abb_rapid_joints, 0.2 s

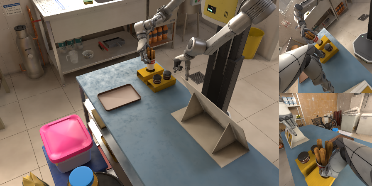R joints -2 41 -13 122 66 -60 20, 475 -219 132, -21 58 -79, 94 34 0, 51, tips 13 17 134, 26 84 136, 7 84 135, -11 47 60. L joints 101 45 -133 122 41 -10 25, 500 73 186, 17 15 -97, 17 97 18, 73, tips 9 10 133, 16 -111 135, 7 -47 80, -11 -44 71. Torso joints 918. Base. Camera 1440 805 1055, -49 -58 -66, -76 65 0
T_ROB_R: MoveAbsJ [-1.7,41.2,-13.4,122.4,66.3,-59.5,19.6], vmax, fine, tool0;
T_ROB_R: g_MoveTo 50.9;
T_ROB_R: Set_thumb [13.1,16.9,134.0];
T_ROB_R: Set_index [25.8,83.9,135.6];
T_ROB_R: Set_middle [6.5,84.1,135.3];
T_ROB_R: Set_ring [-10.8,47.1,60.0];
T_ROB_L: MoveAbsJ [100.8,45.0,-133.1,122.5,41.2,-10.3,25.0], vmax, fine, tool0;
T_ROB_L: g_MoveTo 72.6;
T_ROB_L: Set_thumb [8.8,10.0,132.8];
T_ROB_L: Set_index [16.2,-111.0,134.6];
T_ROB_L: Set_middle [7.0,-46.6,80.1];
T_ROB_L: Set_ring [-10.7,-43.7,71.2];
Set_torso [918.1];
Set_base [0.0,0.0,0.0];

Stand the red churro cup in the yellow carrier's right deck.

T_ROB_R: MoveAbsJ [-2.0,40.6,-14.1,120.5,66.4,-58.4,17.8], vmax, fine, tool0;
T_ROB_R: g_MoveTo 36.3;
T_ROB_R: Set_thumb [14.1,37.3,130.8];
T_ROB_R: Set_index [24.7,73.5,134.3];
T_ROB_R: Set_middle [6.4,73.5,133.2];
T_ROB_L: g_MoveTo 72.1;
T_ROB_L: Set_thumb [9.2,9.1,132.8];
T_ROB_L: Set_index [16.1,-112.3,134.5];
T_ROB_L: Set_middle [7.1,-46.6,80.0];
T_ROB_L: Set_ring [-10.7,-43.7,71.3];
